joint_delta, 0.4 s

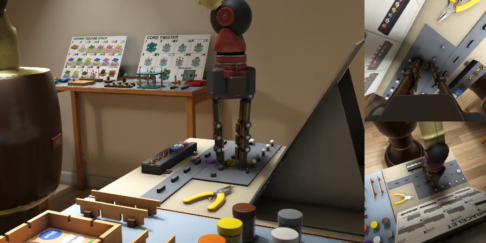R joints 17 36 32 73 0 38 56, 655 -185 34, 0 0 -100, -96 -30 0, 32. Torso joints 255. Camera 636 -1063 287, -9 97 -21, 100 9 -2

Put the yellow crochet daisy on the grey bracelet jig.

R501506503498500492499500
